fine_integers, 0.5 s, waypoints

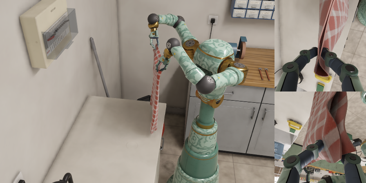R 204 -296 1374, 28 49 -82, -96 22 -19, 0, tips 0 0 96, 0 9 99. L 341 -83 1374, 21 -32 -93, -73 58 -36, 0, tips 0 4 99, 0 -6 99. Camera 1179 923 2169, -46 -67 -58, -82 57 -1
20366,-29647,137371,-16514,19590,2777,0,0,-14,9641,0,878,9901,34136,-8260,137411,-12909,27424,-5877,0,0,445,9865,0,-599,9899

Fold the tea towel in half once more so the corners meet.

19869,-29520,137330,-16512,19590,2774,0,0,1889,8338,0,-2427,7500,33455,-8032,137375,-12910,27318,-5955,0,0,-2025,8195,0,2595,7503
